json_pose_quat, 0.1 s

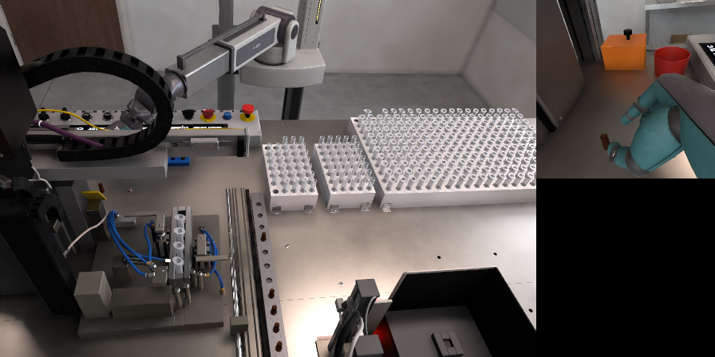R 713 -548 61, 67 -11 -73, -16 -99 0, 11, tips 15 26 122, 15 69 123, 7 36 87, -9 31 78, -18 32 70. Camera 1540 -258 822, -70 14 -70, 12 99 8
{"arm": {"position": [0.713, -0.548, 0.061], "rotation": [0.030, 0.928, -0.076, 0.364], "gripper": 0.011, "thumb": [0.015, 0.026, 0.122], "index": [0.015, 0.069, 0.123], "middle": [0.007, 0.036, 0.087], "ring": [-0.009, 0.031, 0.078], "little": [-0.018, 0.032, 0.070]}}

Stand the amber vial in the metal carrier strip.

{"arm": {"position": [0.715, -0.548, 0.061], "rotation": [0.029, 0.928, -0.071, 0.364], "gripper": 0.012}}
